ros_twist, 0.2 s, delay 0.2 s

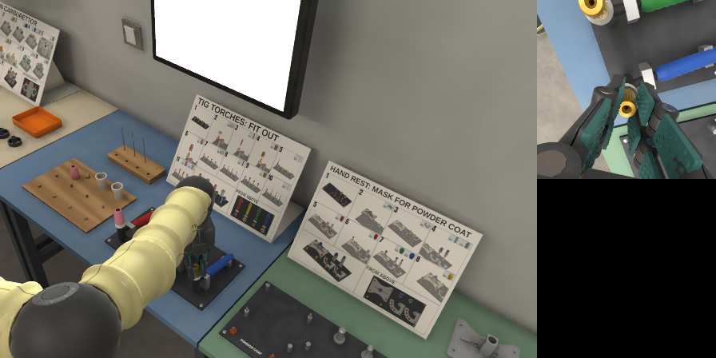R 564 -518 116, 0 -1 -100, 84 -54 0, 15. Base. Camera 21 -1010 1026, 66 39 -64, 57 -81 10

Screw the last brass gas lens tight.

twist: {linear: {x: 0.001, y: 0.000, z: 0.006}, angular: {x: 0.00, y: 0.00, z: 0.00}}
gripper: {position: 0.000}
cmd_vel: {linear: {x: 0.000, y: 0.000}, angular: {z: 0.00}}
